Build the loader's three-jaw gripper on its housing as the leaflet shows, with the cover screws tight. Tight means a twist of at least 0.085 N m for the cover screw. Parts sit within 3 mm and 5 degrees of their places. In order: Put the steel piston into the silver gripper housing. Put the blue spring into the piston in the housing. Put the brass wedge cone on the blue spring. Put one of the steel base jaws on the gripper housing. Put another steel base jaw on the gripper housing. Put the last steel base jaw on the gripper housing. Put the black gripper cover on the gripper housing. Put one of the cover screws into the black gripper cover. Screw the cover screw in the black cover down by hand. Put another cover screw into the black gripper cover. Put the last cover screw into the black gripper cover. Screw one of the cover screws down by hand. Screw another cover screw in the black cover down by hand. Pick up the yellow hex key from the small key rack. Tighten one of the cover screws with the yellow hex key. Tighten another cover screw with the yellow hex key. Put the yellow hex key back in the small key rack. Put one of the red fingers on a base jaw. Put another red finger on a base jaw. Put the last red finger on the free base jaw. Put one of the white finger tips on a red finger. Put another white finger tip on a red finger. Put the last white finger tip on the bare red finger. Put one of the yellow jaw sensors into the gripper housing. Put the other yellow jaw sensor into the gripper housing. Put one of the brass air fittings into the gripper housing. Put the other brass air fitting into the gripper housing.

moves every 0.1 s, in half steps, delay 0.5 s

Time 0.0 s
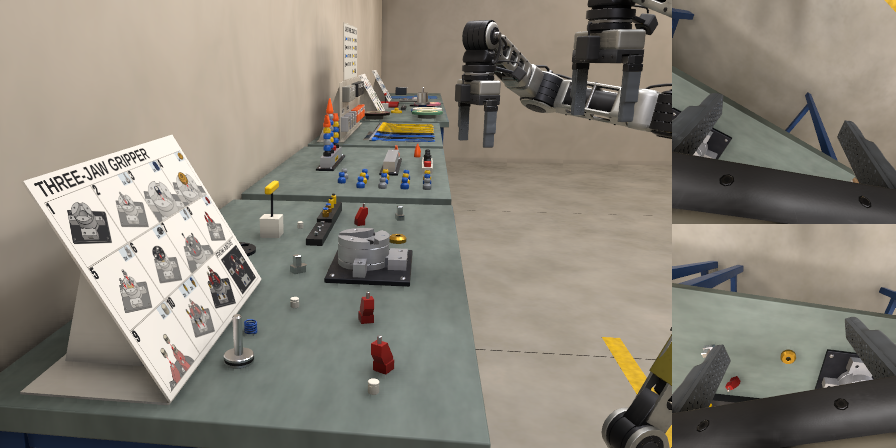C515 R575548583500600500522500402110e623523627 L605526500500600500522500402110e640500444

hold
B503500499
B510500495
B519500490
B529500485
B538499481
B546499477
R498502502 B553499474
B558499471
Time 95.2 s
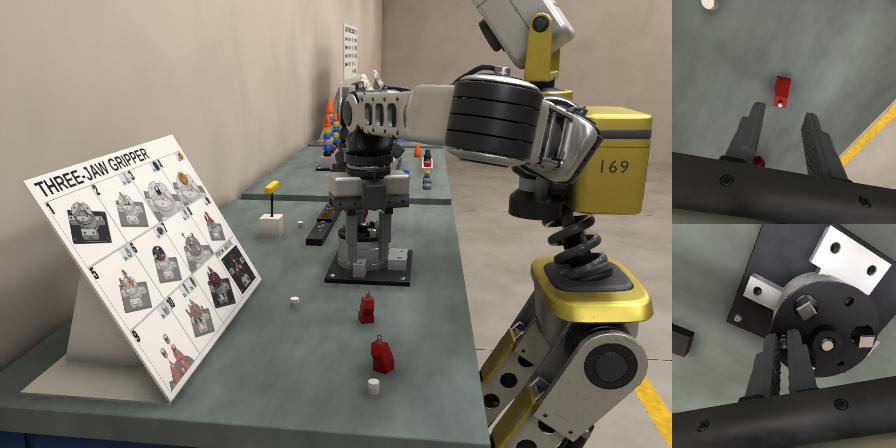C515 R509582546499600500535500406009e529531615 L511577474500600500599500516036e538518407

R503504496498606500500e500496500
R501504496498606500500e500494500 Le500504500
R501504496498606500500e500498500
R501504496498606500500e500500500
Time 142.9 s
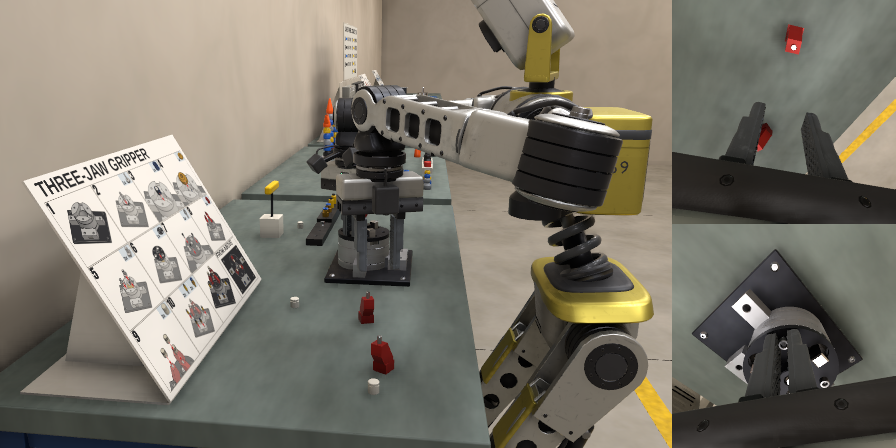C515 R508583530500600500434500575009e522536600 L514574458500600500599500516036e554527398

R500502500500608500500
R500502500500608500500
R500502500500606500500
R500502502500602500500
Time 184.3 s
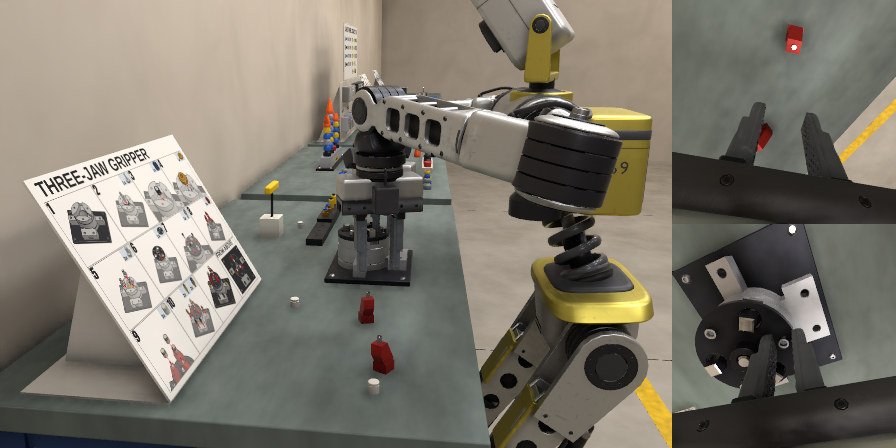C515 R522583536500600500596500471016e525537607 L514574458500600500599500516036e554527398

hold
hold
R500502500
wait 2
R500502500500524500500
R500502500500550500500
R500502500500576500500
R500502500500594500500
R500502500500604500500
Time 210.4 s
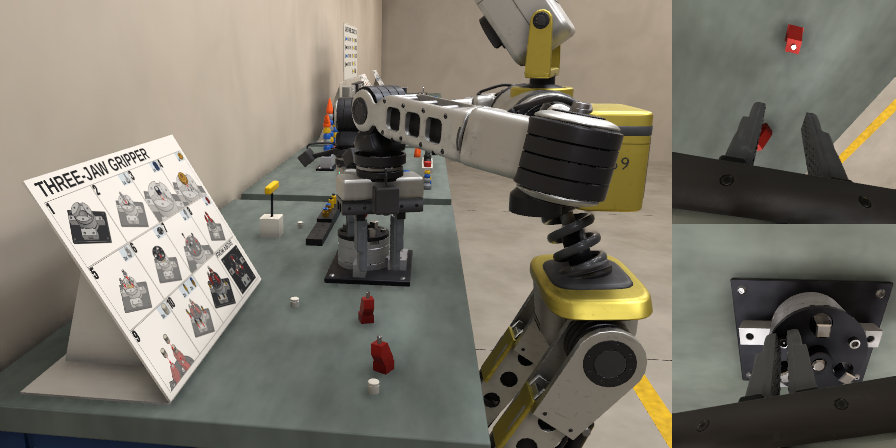C515 R508582530500600500500500600008e522537600 L514574458500600500599500516036e554526398

R498500500500586500500
R500500502500562500500
R500500502500532500500
R500500502502510500500
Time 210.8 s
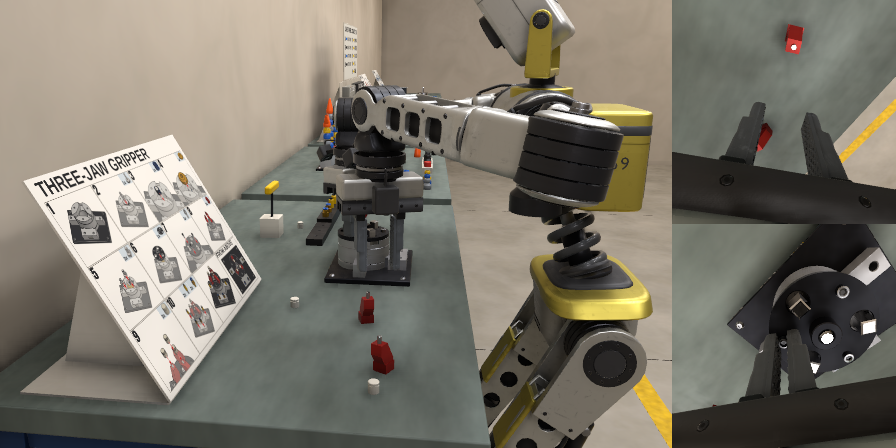C515 R508582530500600500578500562008e522539600 L514574458500600500599500516036e554526398

hold
R500500502500500500500
hold
hold
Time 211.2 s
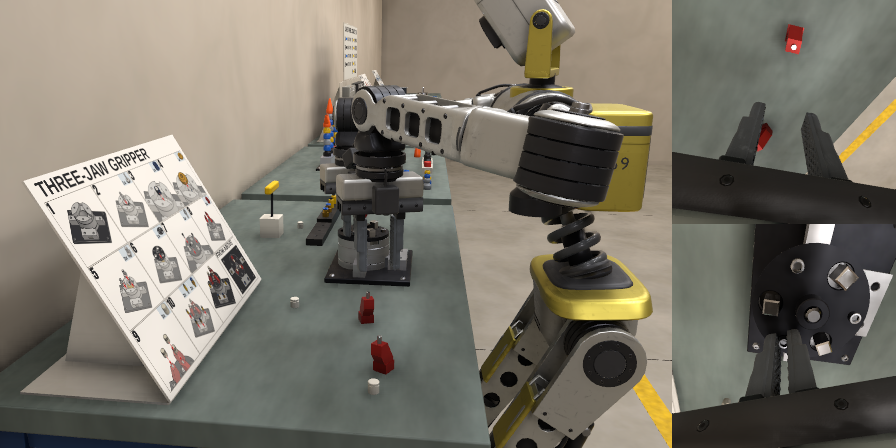C515 R507582530500600500598500520008e523539600 L514574458500600500599500516036e554526398

R500500502500500500514
R500500502500500500508
hold
hold
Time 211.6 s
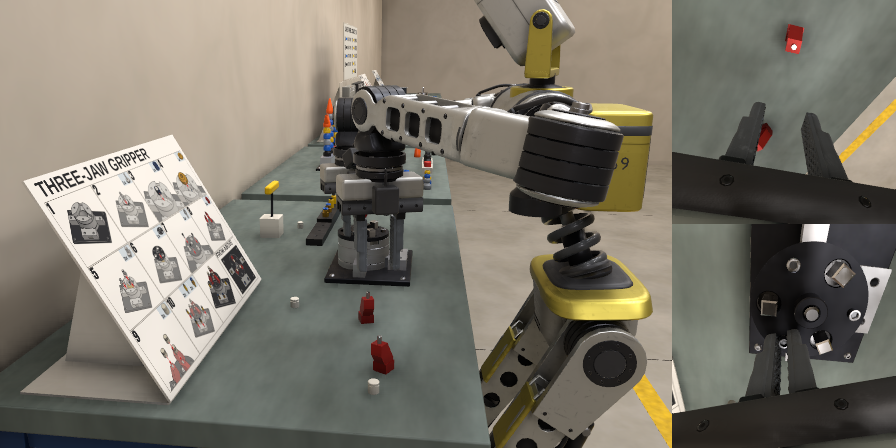C515 R507582530500600500598500519008e523539600 L514574458500600500599500516036e554526398

hold
hold
hold
hold
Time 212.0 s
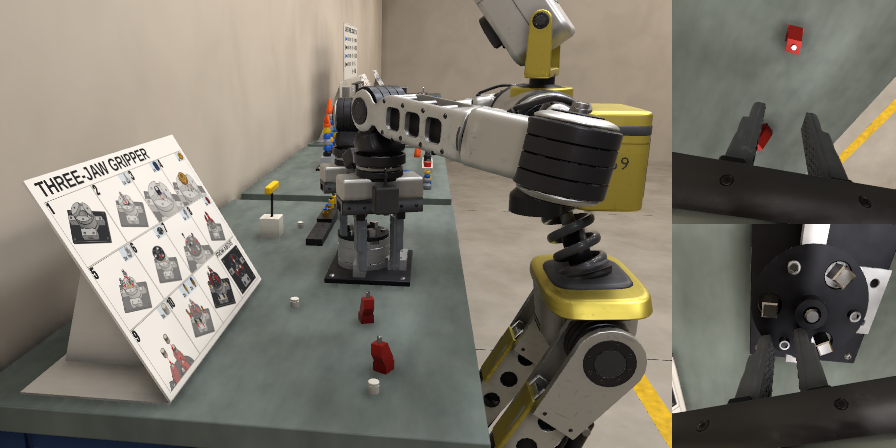C515 R507582530500600500598500518016e523539600 L514574458500600500599500516036e554526398

R500500500500478500500
R498500500500452500500
R498500500500424500500
R500500498500404500500
R502500498500396500500
R500500500500394500500
R500500500500392500500
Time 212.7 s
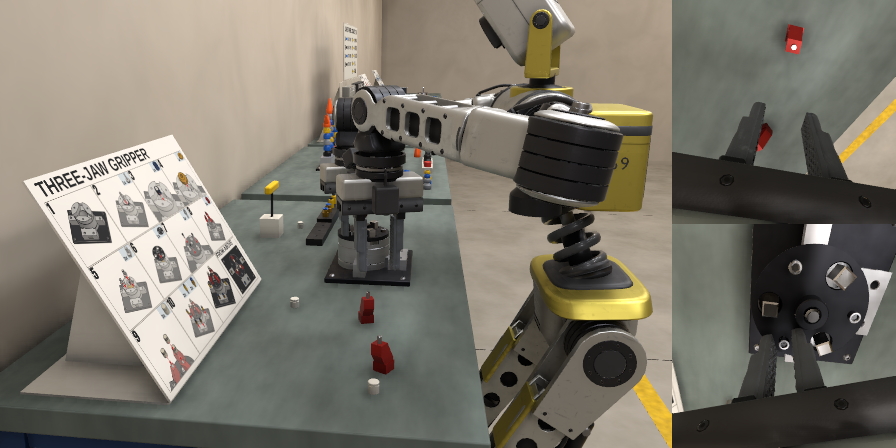C515 R507582530500600500595500530016e523539600 L514574458500600500599500516036e554526398

R500500500500392502500
R502500500500392502500
R500500500500394500500
R500500500500394500500
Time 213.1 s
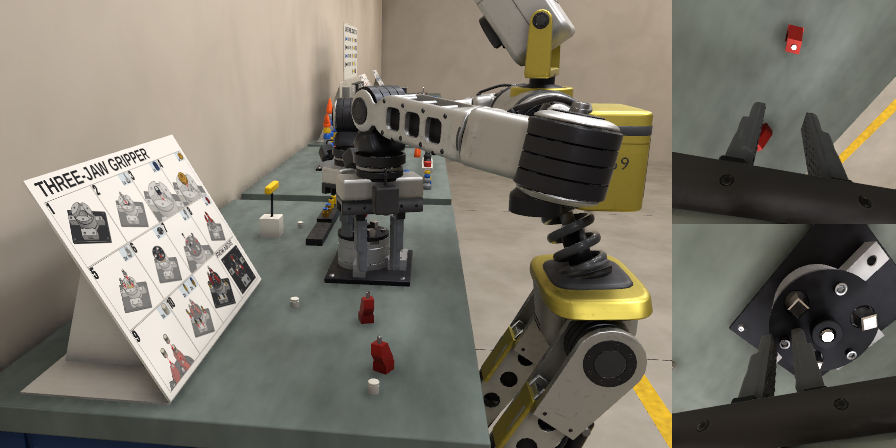C515 R507582530500600500561500579016e522538600 L514574458500600500599500516036e554526398

R500500500500392500500
R500500500500392500500
R500500500500394500500
R500500500500394500500
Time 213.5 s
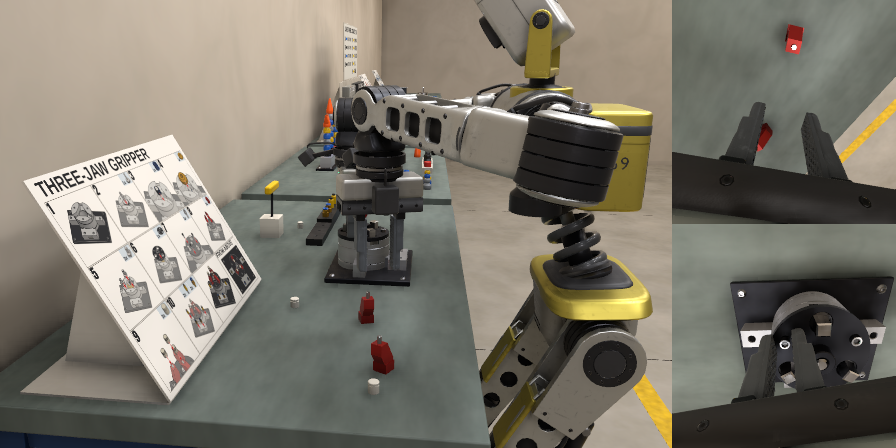C515 R508582530500600500476500597016e522537600 L514574458500600500599500516036e554526398

R500500502500392500500
R500500500500392500500
R500500500500392500500
R500500500500392500500
